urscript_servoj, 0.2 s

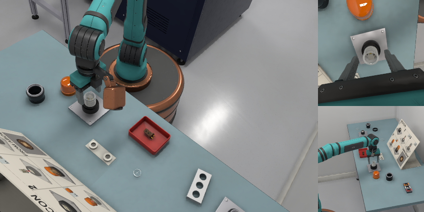R joints -36 1 99 0 80 -65, 554 352 77, 0 0 -100, -98 -18 0, 67. Camera 876 900 854, -49 -38 -78, -74 65 15
servoj([-0.6213, 0.0150, 1.7311, -0.0036, 1.3905, -1.1321])
rq_move(99)

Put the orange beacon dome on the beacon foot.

servoj([-0.5857, -0.0065, 1.7050, 0.0003, 1.4363, -1.1684])
rq_move(89)
